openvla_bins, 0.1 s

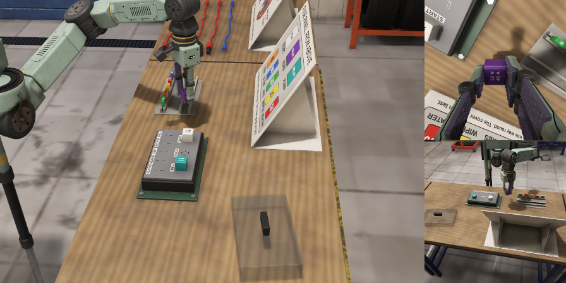R -69 -141 1507, 2 81 58, -45 -51 73, 27. Base. Camera 1757, -2 -82 -58

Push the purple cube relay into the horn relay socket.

128 136 117 128 139 136 39 128 128 128
